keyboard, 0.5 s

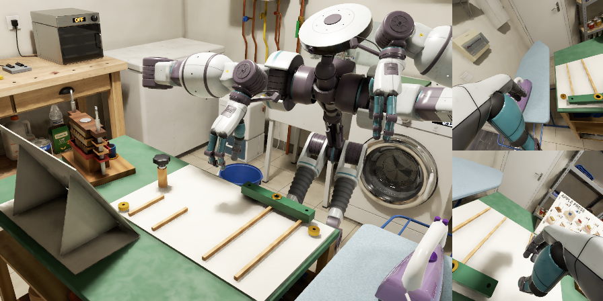R 17 548 1061, 0 100 0, -68 0 -74, 44, tips 21 26 153, 33 90 155, 9 91 154. L 412 398 997, 0 100 0, 18 0 98, 119, tips 21 14 152, 30 -130 154, 6 -130 154. Camera 684, 1 44 90, 100 -3 0

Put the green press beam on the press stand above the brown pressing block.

R> d105 f22 s46 q2
